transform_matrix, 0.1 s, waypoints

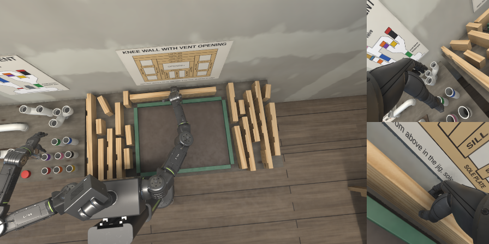R 687 -320 61, 0 -1 -100, 100 0 0, 32, tips 13 19 104, 17 63 105, 3 64 105, -11 64 102, -24 64 92. L 367 435 323, 0 0 -100, -100 0 0, 81, tips 13 10 103, 18 -89 104, 3 -90 105, -11 -90 102, -24 -88 86. Base. Camera 180 -353 1460, 20 -1 -98, -9 -100 0
right matrix: -0.003 1.000 -0.003 0.687 1.000 0.003 -0.007 -0.320 -0.007 -0.003 -1.000 0.061; gripper: 0.032; thumb: 0.013 0.019 0.104; index: 0.017 0.063 0.105; middle: 0.003 0.064 0.105; ring: -0.011 0.064 0.102; little: -0.024 0.064 0.092
left matrix: 0.000 -1.000 -0.002 0.367 -1.000 0.000 -0.002 0.435 0.002 0.002 -1.000 0.323; gripper: 0.081; thumb: 0.013 0.010 0.103; index: 0.018 -0.089 0.104; middle: 0.003 -0.090 0.105; ring: -0.011 -0.090 0.102; little: -0.024 -0.088 0.086
base: 0.000 0.000 0.000

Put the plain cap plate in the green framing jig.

right matrix: -0.006 1.000 -0.002 0.687 1.000 0.006 -0.005 -0.321 -0.005 -0.002 -1.000 0.068; gripper: 0.018; thumb: 0.017 0.054 0.089; index: 0.017 0.041 0.099; middle: 0.003 0.052 0.102; ring: -0.010 0.060 0.101; little: -0.023 0.060 0.092
left matrix: 0.000 -1.000 -0.001 0.367 -1.000 0.000 -0.001 0.434 0.001 0.001 -1.000 0.323
